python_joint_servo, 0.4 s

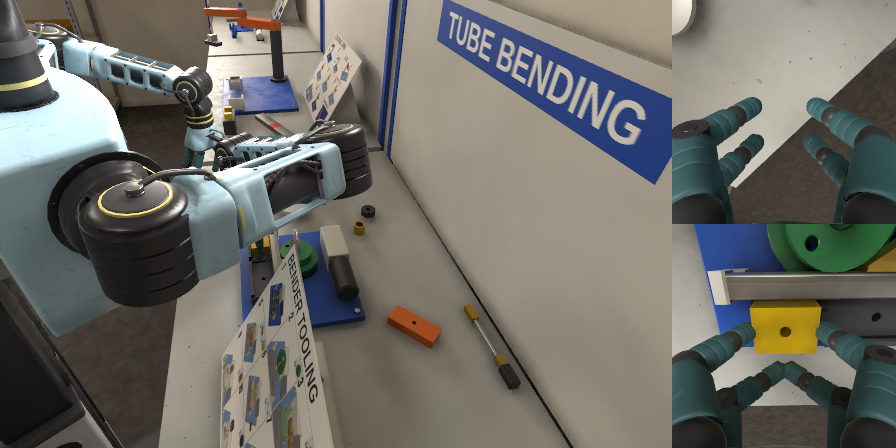R joints 86 -1 -110 92 -95 71 36, 353 79 78, 0 -1 -100, -52 -85 1, 45, tips 19 -29 130, 19 32 131, -19 6 125, -19 -5 125. L joints 98 75 -111 125 -96 78 -122, 382 285 149, 0 0 -100, -99 -14 0, 36, tips 19 26 131, 19 -26 131, -19 -26 131, -19 26 131. Torso joints 745. Base. Camera 0 -564 685, 55 57 -62, 73 -69 2
right.servo_j([1.505, -0.011, -1.921, 1.604, -1.652, 1.234, 0.621])
right.gripper.move(0.045)
right.move_thumb(0.019, -0.029, 0.130)
right.move_index(0.019, 0.032, 0.131)
right.move_middle(-0.019, 0.006, 0.125)
right.move_ring(-0.019, -0.005, 0.125)
left.servo_j([1.705, 1.310, -1.930, 2.185, -1.682, 1.362, -2.122])
left.gripper.move(0.036)
left.move_thumb(0.019, 0.026, 0.131)
left.move_index(0.019, -0.026, 0.131)
left.move_middle(-0.019, -0.026, 0.131)
left.move_ring(-0.019, 0.026, 0.131)
torso.move(0.745)
base.move(0.000, 0.000, 0.000)

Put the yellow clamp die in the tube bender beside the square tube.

right.servo_j([1.485, -0.021, -1.941, 1.586, -1.673, 1.216, 0.623])
right.gripper.move(0.030)
right.move_thumb(0.019, -0.001, 0.121)
right.move_index(0.019, -0.010, 0.113)
right.move_middle(-0.019, -0.013, 0.114)
right.move_ring(-0.019, 0.013, 0.114)
left.move_index(0.019, -0.025, 0.131)
left.move_ring(-0.019, 0.025, 0.131)
